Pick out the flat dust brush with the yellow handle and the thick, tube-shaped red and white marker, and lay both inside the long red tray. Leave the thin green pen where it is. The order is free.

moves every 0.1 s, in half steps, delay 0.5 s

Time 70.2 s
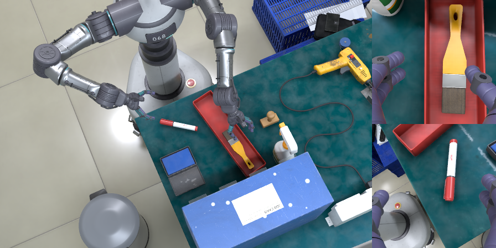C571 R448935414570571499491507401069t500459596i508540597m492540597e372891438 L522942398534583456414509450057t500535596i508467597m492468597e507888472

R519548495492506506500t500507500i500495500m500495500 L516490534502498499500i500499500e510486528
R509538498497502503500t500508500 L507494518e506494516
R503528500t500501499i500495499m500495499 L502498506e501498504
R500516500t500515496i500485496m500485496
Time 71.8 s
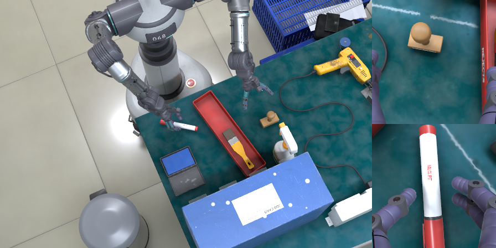C571 R465963409552582476478485404030t500479596i508520597m492520597e417882438 L533934420535583456414510450083t500550596i508451597m492451597e514876489

Rt500501501i500498500m500498500
Rt500504501i500495500m500495500
hold
Rt500505500i500495500m500495500
Rt500506500i500495500m500495500
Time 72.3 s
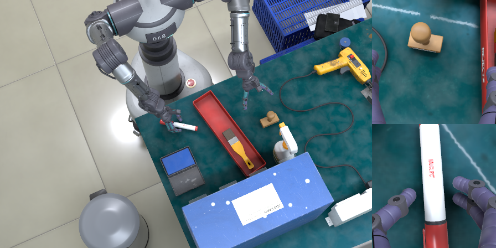C571 R465965409552582476478485404030t500480596i508521597m492521597e418883438 L532934420535583456414510450083t500550596i508451597m492451597e514876489

Rt500506500i500495500m500495500
Rt500506500i500495500m500495500
Rt500506500i500495500m500495500
Rt500501500i500494500m500494500
Rt500505498i500497499m500496499
